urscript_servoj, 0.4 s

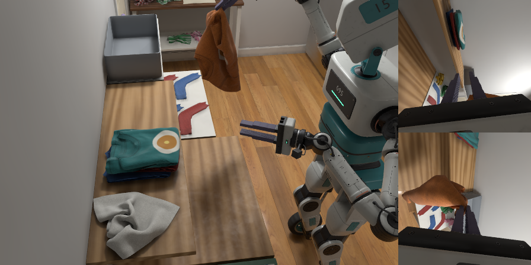R joints 153 33 -110 69 -78 91 -50, 546 -278 1460, 70 -12 -71, 69 -12 71, 6. L joints 52 57 -52 137 13 -45 153, 527 94 1190, 85 -52 -6, 6 -1 100, 28. Torso joints 399. Base. Camera 832 1012 2006, -12 -74 -66, -99 16 0
servoj([2.6789, 0.5753, -1.9121, 1.2025, -1.3579, 1.5924, -0.8718]) # right
rq_move(242) # right
servoj([0.9025, 1.0036, -0.9076, 2.3971, 0.2313, -0.7826, 2.6647]) # left
rq_move(198) # left
set_torso([0.399])
set_base([0.000, 0.000, 0.0000])

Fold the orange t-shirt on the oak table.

servoj([2.6796, 0.5756, -1.9123, 1.2026, -1.3578, 1.5932, -0.8714]) # right
rq_move(241) # right
servoj([0.9036, 1.0036, -0.9079, 2.3977, 0.2331, -0.7827, 2.6638]) # left
set_base([-0.019, 0.000, -0.0141])
